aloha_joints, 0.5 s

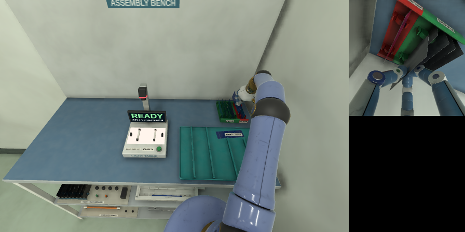R joints 24 59 3 50 12 50 -117, 744 -235 121, 43 3 -90, 3 100 5, 0, tips 0 -7 147, 6 5 146, -6 5 146. Torso joints 570. Base. Head 0 46. Camera 21 151 736, 70 0 -72, 0 -100 0
[0.419, 1.024, 0.044, 0.867, 0.216, 0.864, -2.038, 0.00, 0.000, -0.007, 0.147, 0.006, 0.005, 0.146, -0.006, 0.005, 0.146, 0.570, 0.000, 0.000, 0.000, 0.000, 0.798]

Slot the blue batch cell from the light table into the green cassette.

[0.396, 1.004, 0.027, 0.963, 0.205, 0.752, -2.022, 0.00, 0.000, -0.002, 0.144, 0.001, 0.000, 0.143, -0.001, 0.001, 0.143, 0.570, 0.000, 0.000, 0.000, -0.001, 0.798]
